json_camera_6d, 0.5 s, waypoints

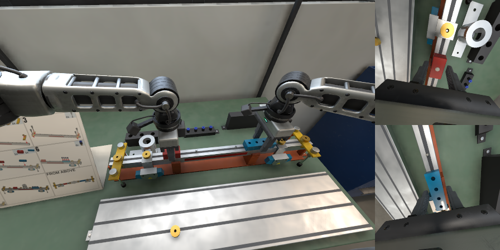R 246 57 489, 0 70 72, -11 -71 69, 44. L -51 80 462, 0 70 72, -12 -71 69, 44. Base. Head -7 46. Camera 507, 0 -70 -72
{"right": {"position": [0.246, 0.057, 0.489], "rotation": [-0.994, 0.078, -0.077, -0.110, -0.714, 0.692], "gripper": 0.044}, "left": {"position": [-0.051, 0.080, 0.462], "rotation": [-0.993, 0.089, -0.083, -0.121, -0.712, 0.692], "gripper": 0.044}, "base": [0.000, 0.000, 0.000], "head": [-0.122, 0.800]}

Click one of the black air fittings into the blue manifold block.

{"right": {"position": [0.211, 0.021, 0.479], "rotation": [-0.994, 0.076, -0.078, -0.109, -0.716, 0.690], "gripper": 0.034}, "left": {"position": [-0.088, 0.070, 0.425], "rotation": [-0.990, 0.102, -0.094, -0.138, -0.712, 0.688], "gripper": 0.049}, "base": [0.000, 0.000, 0.000], "head": [-0.121, 0.800]}
